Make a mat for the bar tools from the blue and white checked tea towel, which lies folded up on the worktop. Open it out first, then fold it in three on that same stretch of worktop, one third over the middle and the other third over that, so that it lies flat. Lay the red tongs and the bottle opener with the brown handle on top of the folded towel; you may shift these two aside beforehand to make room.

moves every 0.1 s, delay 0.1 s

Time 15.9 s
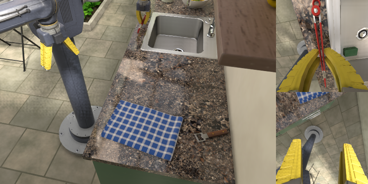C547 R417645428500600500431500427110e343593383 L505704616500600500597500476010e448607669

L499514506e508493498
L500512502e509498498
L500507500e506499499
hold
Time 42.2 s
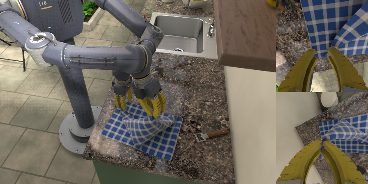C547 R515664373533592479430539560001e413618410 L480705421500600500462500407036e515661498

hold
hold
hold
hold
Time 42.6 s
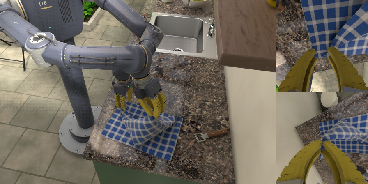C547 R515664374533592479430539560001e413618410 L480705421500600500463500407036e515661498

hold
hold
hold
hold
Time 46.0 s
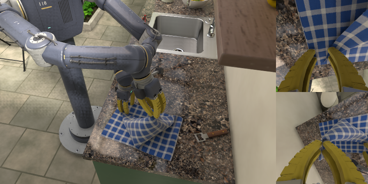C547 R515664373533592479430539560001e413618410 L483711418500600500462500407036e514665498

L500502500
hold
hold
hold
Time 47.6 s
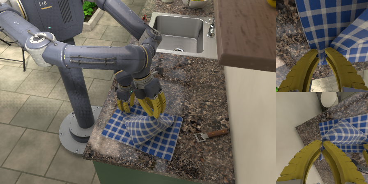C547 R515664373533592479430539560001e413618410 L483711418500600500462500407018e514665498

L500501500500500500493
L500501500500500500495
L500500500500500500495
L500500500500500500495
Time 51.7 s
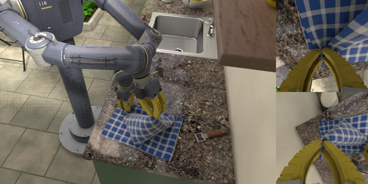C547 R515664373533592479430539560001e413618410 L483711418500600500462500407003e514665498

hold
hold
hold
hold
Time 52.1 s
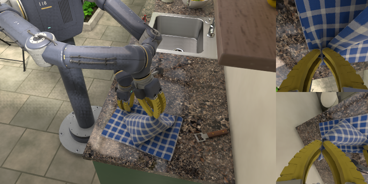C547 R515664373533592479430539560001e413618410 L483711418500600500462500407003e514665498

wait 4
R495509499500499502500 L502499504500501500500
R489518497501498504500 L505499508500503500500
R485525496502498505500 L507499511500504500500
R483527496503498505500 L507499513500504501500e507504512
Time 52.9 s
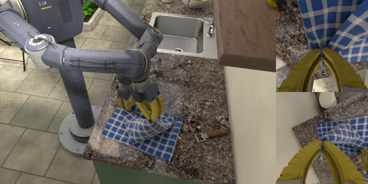C547 R512669373530593480427536559001e412620409 L485711421500600500460500408003e515665499

R481529496503497506500 L508499514500504500500
R482529496503497506500 L508499513500505500500
R483529496502497506500 L508499514500505500500
R483530496502497506500 L508500514501505500500
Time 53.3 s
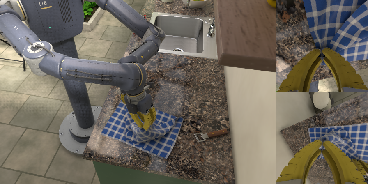C547 R504681371523596485422527557001e409625406 L488710426500600499454499411003e518666505

R483530496503498506500 L508501514501505500500
R484530496503498505500 L508501513500504500500
R485530497502497505500 L508501514500504500500
R485530497502497505500 L508501514501505500500e505504513
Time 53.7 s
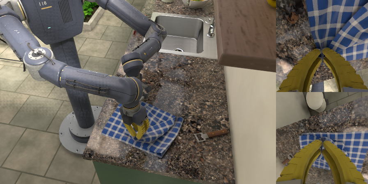C547 R497695369515598489418519555001e407631405 L491710432500600499448500415003e522666511

R487527497502498504500 L507501512500505500500
R489522497502499503500 L506501509500503500500
R494512499501499502500 L504501506
hold
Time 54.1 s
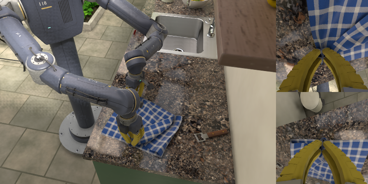C547 R492705368510599493416512553001e407637406 L494711437500600500443500418003e524668516

hold
hold
R500500500
R500500500500500500540 L500500500500500500540
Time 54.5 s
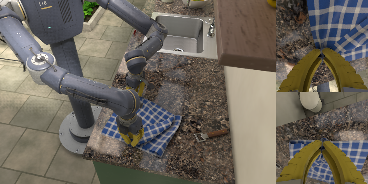C547 R492705368510599493416512552001e407637406 L494711437500600500443500418003e524668517

R500500500500500500540 L500501500500500500540
R500500500500500500540 L500502500500500500540
R500500500500500500539 L500501500500500500540
L500500500500500500540
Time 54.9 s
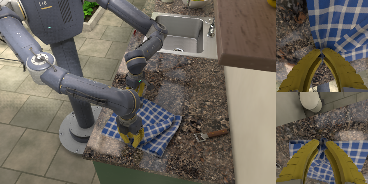C547 R492706368510599493416512552018e407637406 L494711437500600500443500418003e524668517

L500500500500500500540
hold
hold
hold
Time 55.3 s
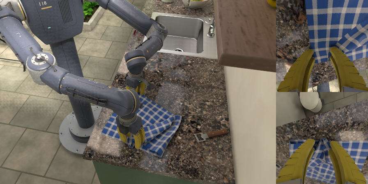C547 R492706368510599493416512552046e407637406 L494711437500600500443500418054e524668517

hold
hold
hold
R500488500 L500492500
R500476501500501500500 L500482501
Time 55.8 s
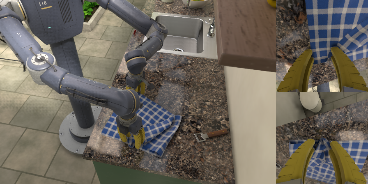C547 R492705368510599493416512552046e407637406 L494711437500600500443500418055e524668517

R500468505500504500500e496485494 L501473505
R501469511501507500500 L504471512500499500495
R502476521502514500500 L508476528500497500500e517480522
R502485530503520500497 L512482544501496501492e520485538
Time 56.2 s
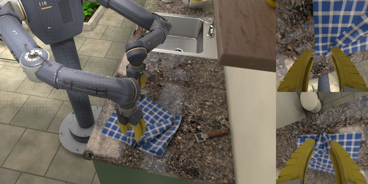C547 R492694370510599492419512557046e405631403 L495701440500600499443500418055e528659518

R503491536504523500500 L515487552501496501500e521487548
R503495538504524500500 L515490553501495501500e518487551
R503497539504525501500 L514491553501495500496e515487552
R503497539504526501500 L515491553501495500493e513486553
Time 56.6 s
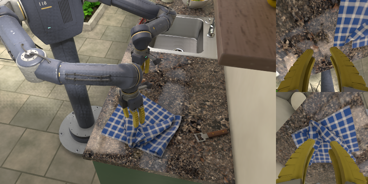C547 R493689387508600494446509583044e403630402 L501694463500600499450499414046e536654537

R504497539503526501500 L515491553501495501500e510486556
R503499539503526501500 L515492552501495501496e506486557
R504505541503526501500 L513494547501496500500e503488551
R504511543503528501497 L511497540501496500500
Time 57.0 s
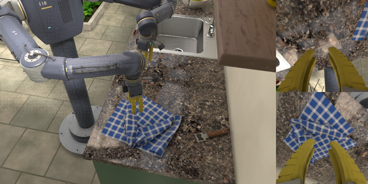C547 R494688404505600496482505598044e405631403 L507690486500600499456499410040e540648561

R504516544503529501500 L509499533
R504520544503529501500 L508500528501498501496
R504523545502529501500e511520514 L507501525501497500500
R504524543502529501500e512518515 L507502524
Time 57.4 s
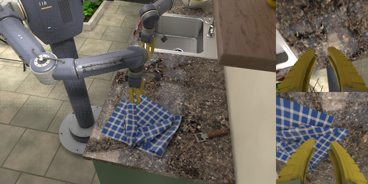C547 R496695423502600498525501597042e409639408 L511690500500600500460500408037e539644579

R503521539502526501500e511513514 L507501521500498500500
R502517531502521501500e509510512 L506501517
R501509518501512501500 L503501510
L501500503500499500497
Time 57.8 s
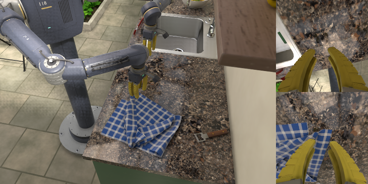C547 R497704438500600500557500582042e414645414 L513691508500600500462500407037e537641590

R500500500 L500500500
hold
hold
hold
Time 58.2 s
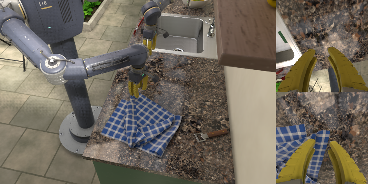C547 R497704439500600500558500582042e414646415 L513690508500600500463500407035e537641591

hold
hold
R503508500500502500497
R505516500500505500496
R505518500500505500500
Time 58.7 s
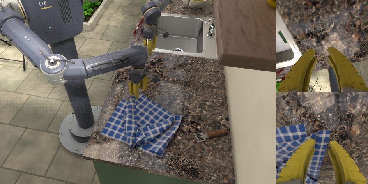C547 R498705439500600500558500581042e415647415 L513690508500600500463500407035e537641591

R504515500500504500500
R502511500e502501502
R501507500e501497499
R500504500e500498499
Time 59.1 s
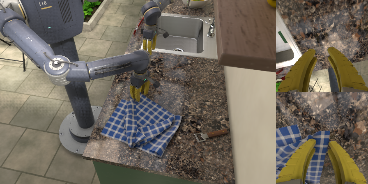C547 R499711439500600501563500578039e416650418 L513691508500600500463500407035e537641591

R500504500
hold
hold
hold
R500503500500500499461
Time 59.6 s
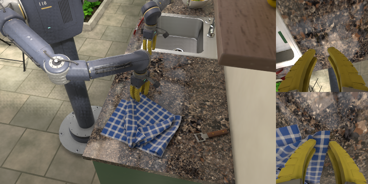C547 R499711439499600500563500578039e416649418 L513690508500600500463500407035e537641591

hold
hold
hold
hold
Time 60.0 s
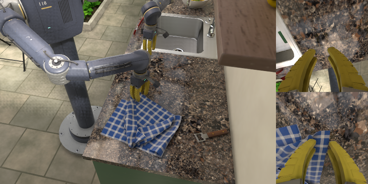C547 R499711439500600500563500577039e416649417 L513690508500600500463500407035e537641591

hold
hold
hold
hold
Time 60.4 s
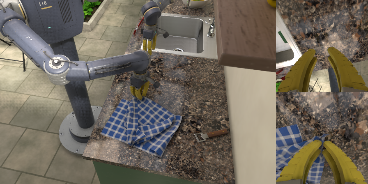C547 R499712439500600500563500578003e416649417 L513691508500600500463500407035e537641591

hold
hold
hold
hold
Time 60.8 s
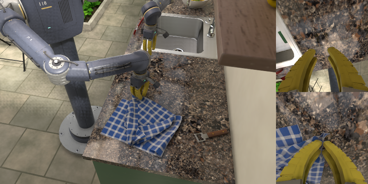C547 R499712439500600500563500578001e416649417 L513691508500600500463500407035e537641591

hold
hold
hold
hold
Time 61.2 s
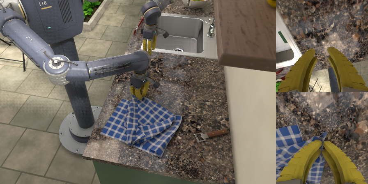C547 R499712439500600500563500578001e416649417 L513690508500600500463500407035e537641591

hold
hold
hold
hold
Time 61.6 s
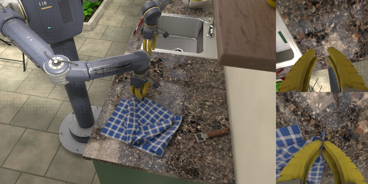C547 R499712439500600500563500578001e416649417 L513690508500600500463500407035e537641591

R500490497500498500500
R501479493500496500500
R502470490500495500500
R502466488500493500500 L499500498
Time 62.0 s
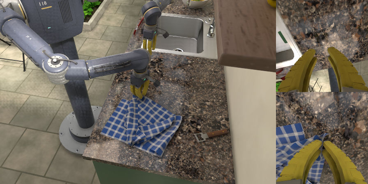C547 R499708437500600500561500579001e416646416 L513691508500600500463500407035e537641591

R501466483500490500500 L498501495
R499467477499487499500 L497501492
R499469471499482498500 L496502489
R499468466498478498500 L494502486
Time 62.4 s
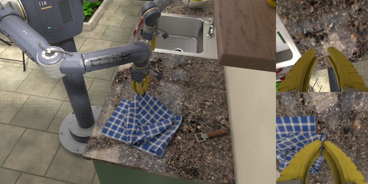C547 R500693430501600499549500587001e415634412 L512691506500600500463500407035e538641588

R498469462497476498500 L493503484
R498472461497475497500 L492503481
R501475458496474497500e489483490 L491503477
R504479458495475497500 L489504472
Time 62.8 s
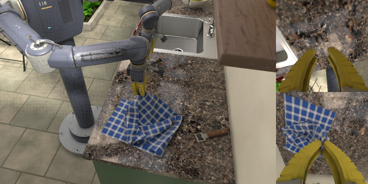C547 R499680415506600496516503599001e410623407 L510692500500600500463500407035e539644580

R506485464495479497500 L486505466e501513457
R507489469495483496500 L483505459e499514450
R509494473495485496500 L481505455e497511447
R510496474495487497500 L482506455e495509448
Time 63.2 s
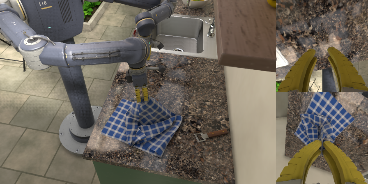C547 R502673399512599493484509598001e408618406 L504694485500600500463500407035e540649562

R511497476495488497500 L482506456e492509450
R510497476494488497500 L481506456e490509452
R510498478495489497500 L481505455e488508453
R509498481495491497500 L482506456e486508455
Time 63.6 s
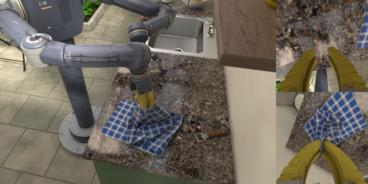C547 R506672389517598489468516593001e410617407 L497696468500600500463500407035e537653539

R508499483496492497500 L482507457e484508457
R507499484496493498500 L483507458e482508459
R506499487497494499500 L484507459e481509462
R505499491497495499500 L484508461e480509464
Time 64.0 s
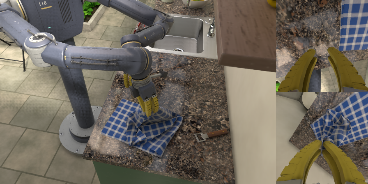C547 R510671380523596486455523586001e412618409 L489699446500600501463501407035e530656520

R503499495 L484509461e478509466
L484509462e477509468
L486508466e479508472
L489507473e482507478
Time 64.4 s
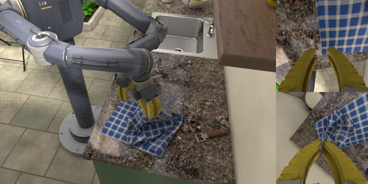C547 R511670378524596485451526584001e414618411 L482703429500600501463501407035e521659504

L494504484
hold
hold
hold
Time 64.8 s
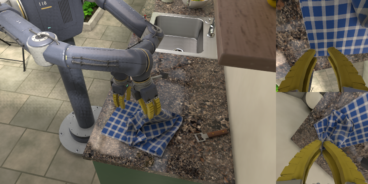C547 R511670378524596484452526584001e414618411 L479705422500600500463500407035e516660498

hold
hold
hold
hold
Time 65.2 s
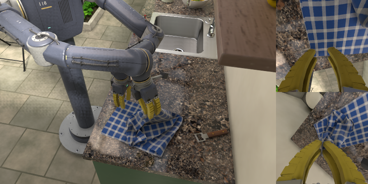C547 R511670378524596484452526584001e414618411 L479705422500600500463500407035e516661498

hold
hold
L505506499500502500500
L509512498500504500500
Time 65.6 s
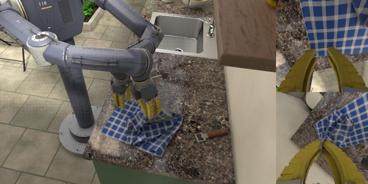C547 R511670378524596484452526584001e414618411 L479705422500600500463500407035e516661498

L509514499
L506511499500502500500
L503508499
L501507500
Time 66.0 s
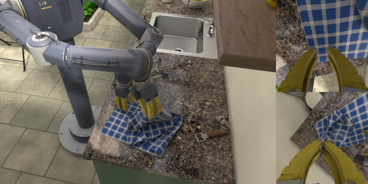C547 R511670378524596484452526584001e414618411 L482710421500600500459500409035e515665500

hold
hold
hold
hold
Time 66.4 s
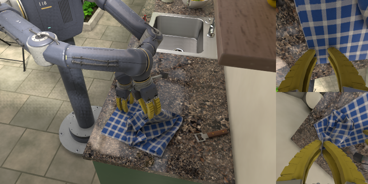C547 R511670378524596484452526584001e414618411 L482711421500600500459500409035e515665500

hold
L500502500500500500490
L500502500500500500490
L500502500500500500490
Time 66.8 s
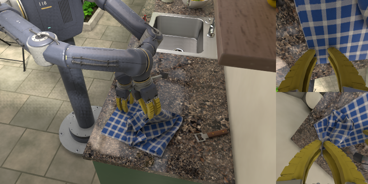C547 R511670378524596484452526584001e414618411 L482711421500600500459500409035e515665500

hold
L500502500500500500490
L500501500500500500490
L500501500500500500490
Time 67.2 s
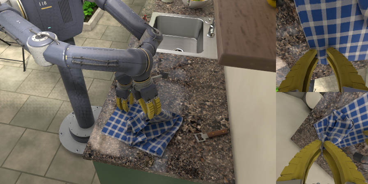C547 R511670378524596484452526584001e414618411 L482711421500600500459500409026e515666500

L500501500500500500490
hold
L500501500500500500490
L500501500500500500491
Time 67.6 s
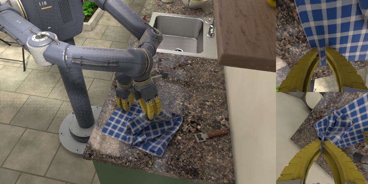C547 R511670378524596484452526584001e414618411 L482711421500600500458500409018e515666500

L500501500500500500494
L500500500500500500494
hold
hold
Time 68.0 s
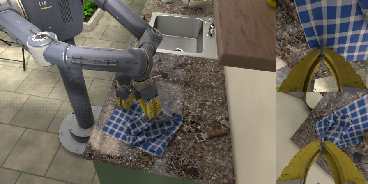C547 R511670378524596484452526584001e414618411 L482712421500600500459500409002e515666500

hold
hold
hold
hold
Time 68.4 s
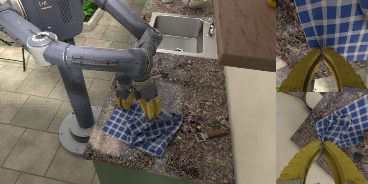C547 R511670378524596484452526584001e414618411 L482711421500600500459500409002e515666500

hold
hold
hold
hold
